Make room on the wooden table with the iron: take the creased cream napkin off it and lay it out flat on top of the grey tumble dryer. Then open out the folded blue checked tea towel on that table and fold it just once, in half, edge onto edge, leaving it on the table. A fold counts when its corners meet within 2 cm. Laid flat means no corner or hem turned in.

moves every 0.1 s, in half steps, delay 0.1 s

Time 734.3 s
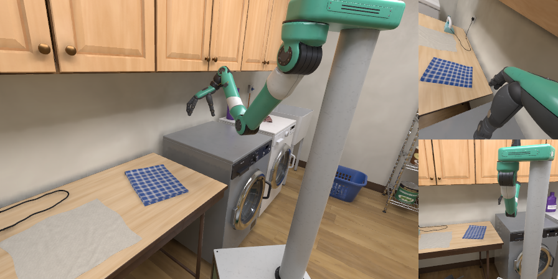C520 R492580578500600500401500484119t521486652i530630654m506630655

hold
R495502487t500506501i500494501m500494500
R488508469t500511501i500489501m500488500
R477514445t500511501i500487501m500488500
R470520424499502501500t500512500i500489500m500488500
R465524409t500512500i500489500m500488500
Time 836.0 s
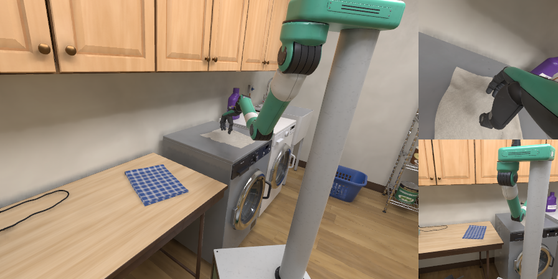C520 R537621631498600500448499586058t521519653i530597655m506597654

R497540497
R500536497
R501524499
R500512500
hold
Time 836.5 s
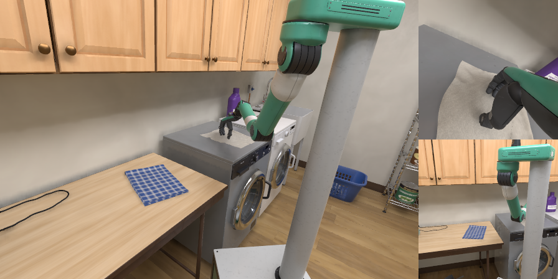C520 R537629630498600499447499585058t521519653i530597655m506597654

R500500500
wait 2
R500500500500502500500
R504504501500514500500
R507506501500528500500
R506506500500532500500
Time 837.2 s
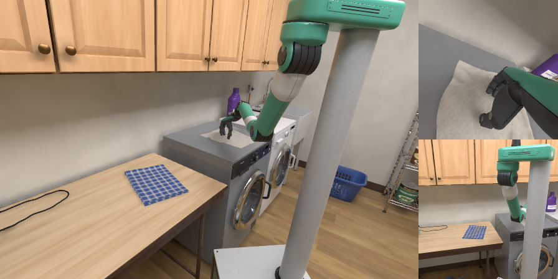C520 R538629631498600499457499590058t521519653i530597655m506597654

R506506500500534500500
R508508500501534501500m500500501
R508508500503534500500
R507510498500534500500t502500501
R508510500500536500500
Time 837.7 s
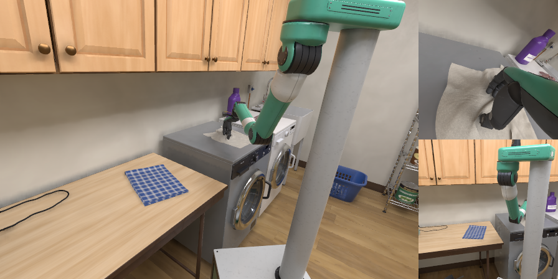C520 R540629631497600500488499599058t520519653i530597655m506597654

R508510500500536500500
R507510498501534499500t503500500
R508510500501534499500
R507510498500534500500
R508510500500534500500t503501500
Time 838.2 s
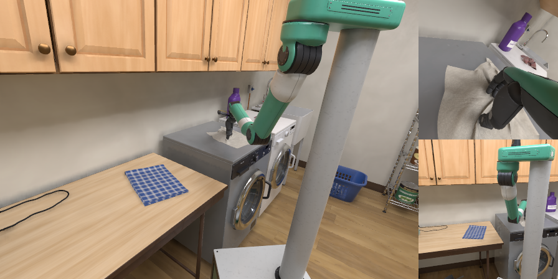C520 R542629632497600501520499598058t521518653i530597655m506597655

R510510498501536499500
R510510498501536499500
R510510498499534499500t502502500
R511510500499534499500
R511510500501534499500t501502500m500501500
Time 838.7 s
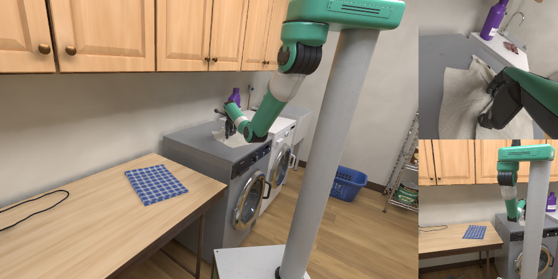C520 R545629632498600502551499586058t523518653i530597655m506597654

R513508498501536499500
R514510497499536499500
R514508500499534499500
R516508498501534499500t500503500
R523508497501528499500
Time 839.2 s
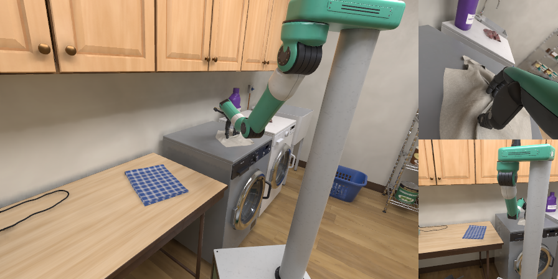C520 R549629632498600503576499565059t522518653i530597655m506597654

R532510495499520499500
R544510492499514499500t499503500m499501501
R551510487500508497500m499502501
R555510486500504497500
R555510486499504499500
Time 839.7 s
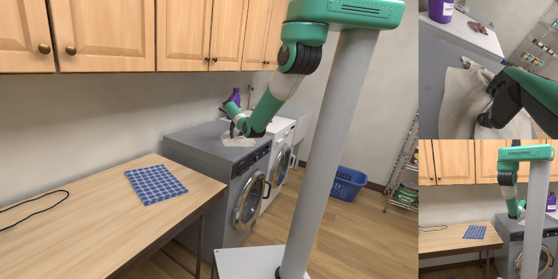C520 R560629630499600503583499556057t523519653i530597655m505597654

R555512486499504499500t498501500
R553512484499504499500m500502501
R553510484499506499500
R553512484
R555512486501504499500t498500500
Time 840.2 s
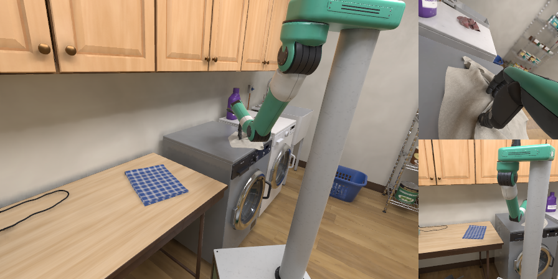C520 R574629627499600503585499553057t522520653i530597655m505597654

R555510486500504500500m500502501
R555510486499504499500
R552510486499504499500
R546510486499504499500t500501500m500502501
R541510489499504499500
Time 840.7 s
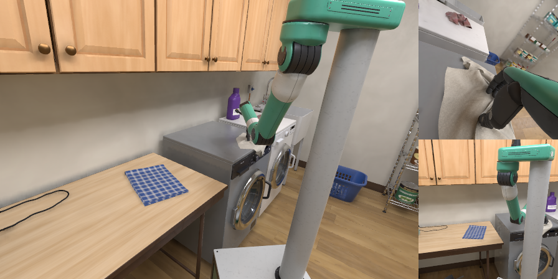C520 R588629623499600503587499549058t520519653i530597655m506597655

R524510492
hold
hold
hold
Rm500502500
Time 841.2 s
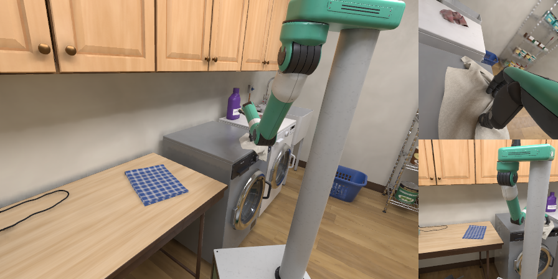C520 R591629623499600503587499549058t521519653i530597655m506598654

Rt500501500
hold
R496510499m500502500
R486510500500496500500
R476510505500494500500t501500500
R470510505500494500500t502498500m500500501
R463510510500494500500
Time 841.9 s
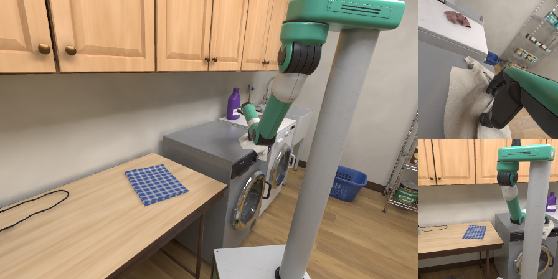C520 R587629624499600503586499551057t520521653i530597655m506600654

R455510513500492500500t502497500m500499501
R450508516500490500500t502497500m500498500
R447508516500490500500
R447508516500490500500
R444508516500490500500t502498501
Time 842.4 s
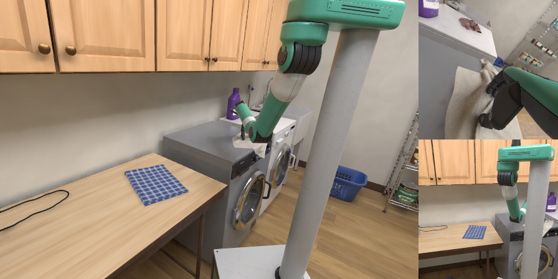C520 R574629629500600503581499559058t521519653i530597655m506598654

R444508516500490500500m501499501
R445508517500490500500
R445508517500490500500
R445508517501490501500
R447508516501492501500m500501499
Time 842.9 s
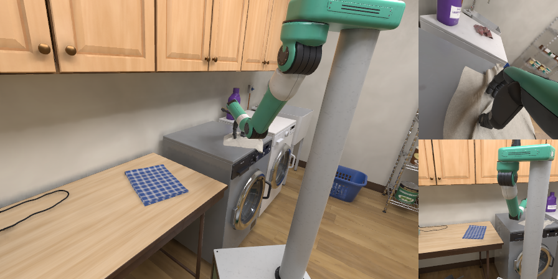C520 R559629634499600503575499566058t522518653i530597655m506596655

R445508517500492500500
R444508516500490500500m499501500
R447508516500490500500
R445508517500490500500
R445508517500490500500
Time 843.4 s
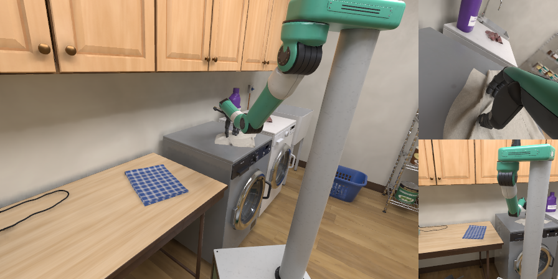C520 R545629639499600502569499572059t521518653i530597655m505597654

R445508514503490500500
R445508517503490500500
R447508516500490500500t502500500
R445508517500490500500t502500500m501500500
R451508514500492500500
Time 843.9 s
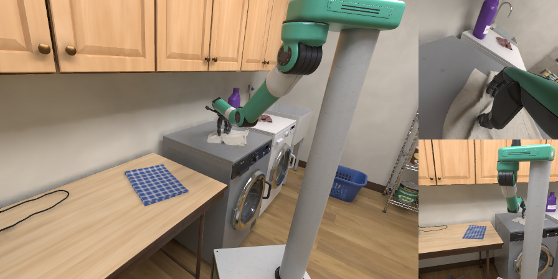C520 R530629645499600502562499579058t522518653i530597655m506597654

R456508511501494501500
R469508507501496501500
hold
Rt501500500
hold
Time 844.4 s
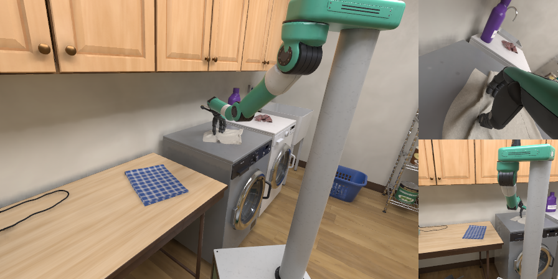C520 R524629647498600502559499580058t522519653i530597655m506597654

hold
R510508495500504500500m499500500
R525510491500510500500
R539510488501514499500
R548510487500516497500t498501500
R549512486499516499500
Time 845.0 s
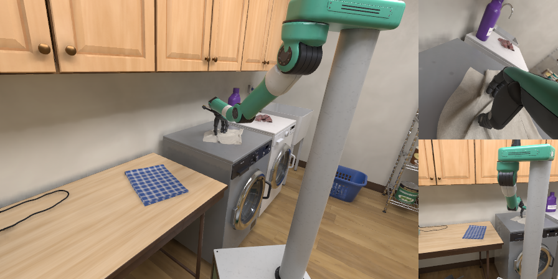C520 R529629645498600503566499576059t524518653i530597655m505597654

R549512486500516500500t497501500
R549512483500518497500
R550512482500518497500t497502500
R550512479500516497500m500501501
R550512479500514497500m501502501
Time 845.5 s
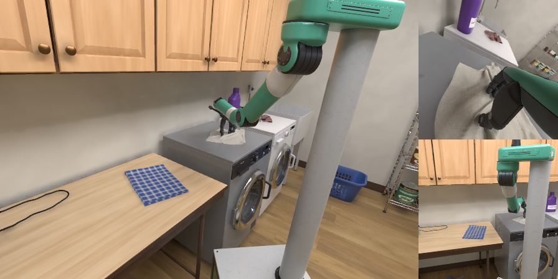C520 R542629641498600503577499564058t522518653i530597655m505597654

R552512477500512497500t497502500
R553512476497510497500
R550512473497508497500
R552510472500506497500
R553512470500506497500m499502501
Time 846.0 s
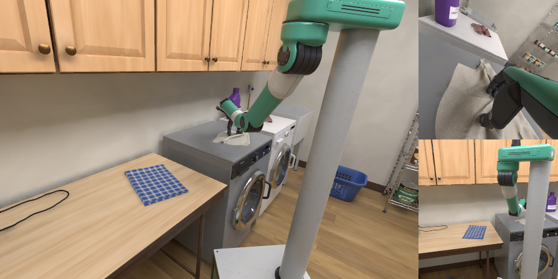C520 R556629636499600503583499556058t520519653i530597655m507597654

R550512470499506499500t499501501
R551512469499504499500t500501501
R551512469499504499500
R551512469499506499500
R551512469500506497500
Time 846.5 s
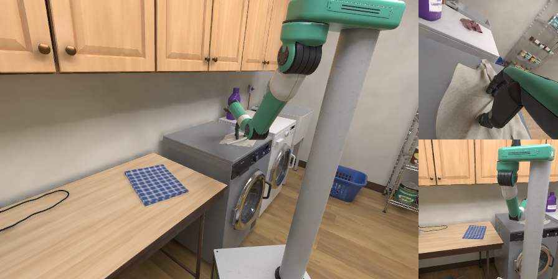C520 R569629628499600503585499552058t521519654i530597655m506598655

R551510469500504497500t499501499
R551510469499504499500
R550510470499506499500
R549510469499506499500m500501500
R546510472499504499500m500501500
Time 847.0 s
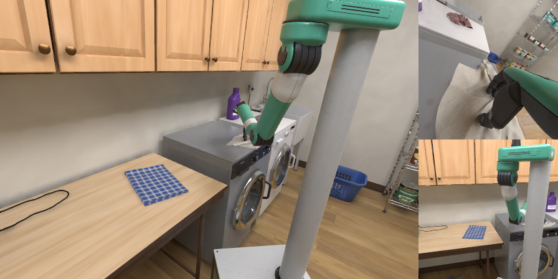C520 R582629620499600504588499548057t521519653i530597655m506597655

R540510475499504499500
R528510482
hold
hold
hold
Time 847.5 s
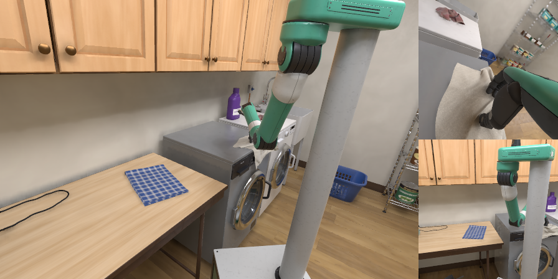C520 R589629616499600504589499546058t521519653i530597655m506597654

hold
hold
hold
hold
hold
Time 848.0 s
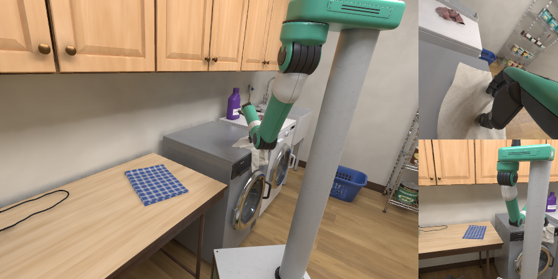C520 R589629616499600503589499546058t521519653i530597655m506597654

hold
Rm500500501
hold
hold
Rt500501500
